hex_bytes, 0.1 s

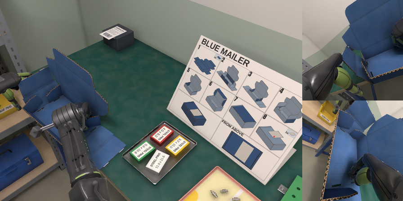R -244 687 593, 17 97 17, -36 -10 93, 0, tips 7 40 123, 20 37 120, 6 52 124, -10 43 56, -22 42 51. L -448 621 689, 29 89 34, -52 45 -73, 96, tips 15 9 124, 23 -104 125, 7 -103 125, -9 -40 66, -22 -39 59. Base. Camera 1506, 0 69 73, 100 0 0

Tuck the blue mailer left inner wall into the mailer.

800800800800800800FFF8008008008008008008008008008008008008008008008298058007E77FE804000800800800800800800800800800800800800800800800800800800
